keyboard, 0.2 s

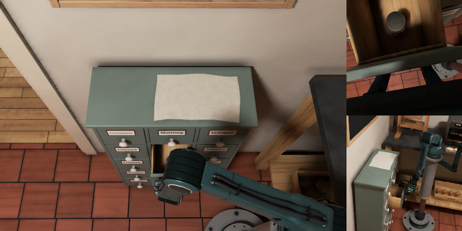R 7 1113 248, 0 96 29, 100 0 1, 60. Camera 1792, 1 91 42, 100 -1 0

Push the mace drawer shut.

> d1 w13 i4
